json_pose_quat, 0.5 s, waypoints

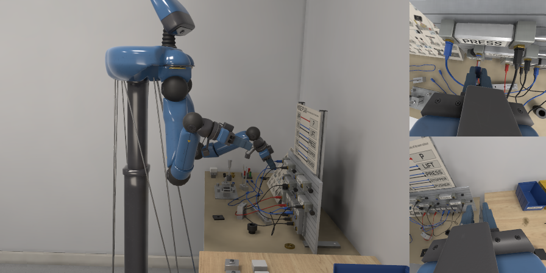R 376 -468 497, 92 13 -38, 14 -99 0, 24. L 583 174 263, 54 22 -81, 0 -97 -25, 14. Base. Camera 224 -1977 785, -1 99 -17, 100 1 3
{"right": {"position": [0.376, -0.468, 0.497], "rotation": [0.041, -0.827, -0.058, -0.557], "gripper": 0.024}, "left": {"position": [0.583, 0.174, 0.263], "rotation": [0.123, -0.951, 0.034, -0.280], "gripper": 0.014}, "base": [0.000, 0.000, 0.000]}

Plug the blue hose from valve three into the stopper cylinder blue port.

{"right": {"rotation": [0.042, -0.827, -0.058, -0.557]}, "left": {"position": [0.604, 0.187, 0.208], "rotation": [0.124, -0.950, 0.036, -0.286], "gripper": 0.000}, "base": [0.000, 0.000, 0.001]}
